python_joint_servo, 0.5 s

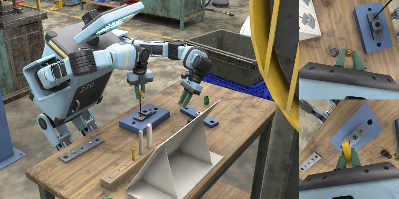R joints 148 14 -102 106 -63 79 119, 408 -4 161, 0 0 -100, 54 84 0, 15. L joints 119 27 -83 70 115 -90 -76, 575 109 119, -24 -41 -88, -87 50 0, 22. Torso joints 380. Base. Camera 1330 -1248 940, -51 73 -46, 82 57 -1
right.servo_j([2.586, 0.249, -1.787, 1.849, -1.108, 1.371, 2.072])
right.gripper.move(0.015)
left.servo_j([2.085, 0.476, -1.452, 1.219, 2.015, -1.573, -1.323])
left.gripper.move(0.022)
torso.move(0.380)
base.move(0.000, 0.000, 0.000)

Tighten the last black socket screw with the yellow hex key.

right.servo_j([2.631, 0.240, -1.815, 1.840, -1.067, 1.356, 2.329])
right.gripper.move(0.000)
left.servo_j([2.088, 0.477, -1.451, 1.222, 2.016, -1.574, -1.320])
left.gripper.move(0.000)
torso.move(0.379)
